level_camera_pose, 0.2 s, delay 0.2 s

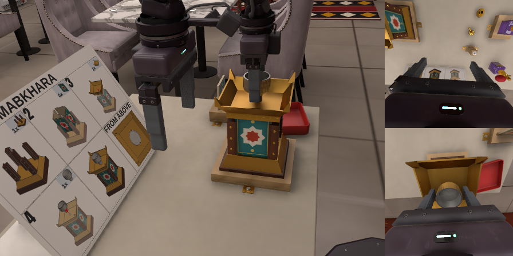R 108 339 689, 3 100 0, 27 -1 96, 68. L -47 275 472, 0 100 0, -33 0 -95, 110. Camera 1296, -4 53 85, 100 8 0
R527585422503600500527499596068 L488569368500600500467500405110

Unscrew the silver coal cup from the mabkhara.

R527585422503600500527499596061
